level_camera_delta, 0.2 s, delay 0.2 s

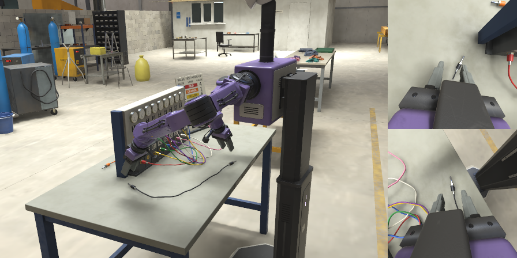R 153 619 1633, 35 87 35, 71 0 -71, 43. L -295 619 1382, -43 87 25, 51 0 86, 42. Base. Camera 729, -1 30 95, 100 2 0

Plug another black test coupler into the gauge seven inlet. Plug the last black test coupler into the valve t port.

R499520499500498500500 L499519501 B500500500
